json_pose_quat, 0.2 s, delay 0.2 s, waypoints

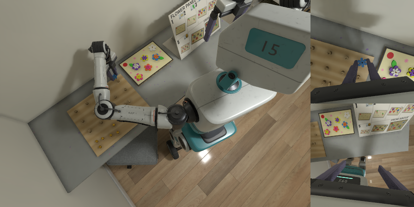R 290 -93 373, 0 0 -100, 0 -100 0, 128. L 496 423 63, -1 0 -100, 65 -76 -1, 34. Base. Camera -86 390 930, 33 -13 -94, -43 -90 -2
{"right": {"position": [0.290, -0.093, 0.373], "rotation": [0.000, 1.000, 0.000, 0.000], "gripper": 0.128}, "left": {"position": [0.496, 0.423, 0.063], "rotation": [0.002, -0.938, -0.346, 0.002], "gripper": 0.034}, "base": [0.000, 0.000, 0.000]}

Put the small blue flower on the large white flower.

{"right": {"position": [0.290, -0.092, 0.373]}, "left": {"position": [0.552, 0.286, 0.063], "rotation": [-0.001, -0.934, -0.358, -0.001], "gripper": 0.025}, "base": [-0.001, 0.000, 0.000]}
